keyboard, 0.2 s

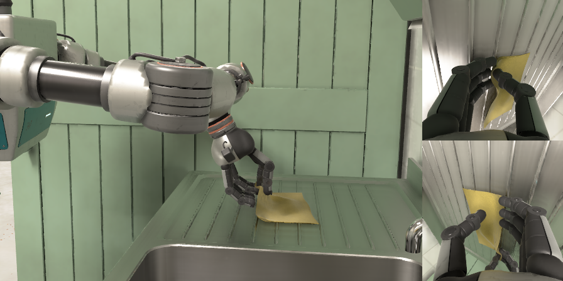R 100 320 1159, 49 87 -2, -87 49 4, 22, tips 0 -21 145, 23 19 147, 0 19 147, -23 18 147. L 111 355 1350, 49 87 -1, 87 -49 -3, 1, tips 0 9 146, 23 -3 146, 0 -9 148, -23 -2 147. Base. Camera 380, 0 18 98, 100 -1 0

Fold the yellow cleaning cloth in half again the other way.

R> d6 f2 s10 e3 x5 thumb 0 2 -1 L> x1 thumb 0 -6 -3 index 0 3 -1 middle 0 2 -1 ring 0 3 -1
